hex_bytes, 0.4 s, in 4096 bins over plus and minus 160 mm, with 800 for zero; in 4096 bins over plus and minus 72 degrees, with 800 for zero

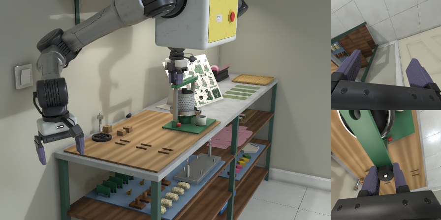R 55 421 1936, 0 100 0, 76 0 -65, 30. L -274 440 1078, 7 100 6, -86 9 -50, 94. Base. Camera 668, 0 28 96, 100 -2 0

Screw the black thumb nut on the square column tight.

7FF8017ED80380280391E800800800800800800000800800800
